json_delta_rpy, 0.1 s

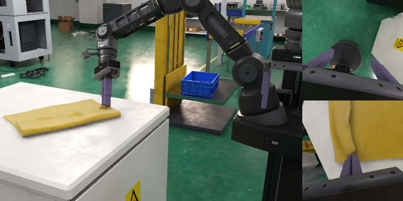R 294 -641 947, 50 26 -82, -36 -80 -48, 3. L 388 -47 1062, 0 0 -100, 0 -100 0, 110. Camera 1269 -26 1347, -86 -39 -32, -42 91 2

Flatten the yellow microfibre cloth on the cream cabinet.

{"right": {"grip": 0.32}}
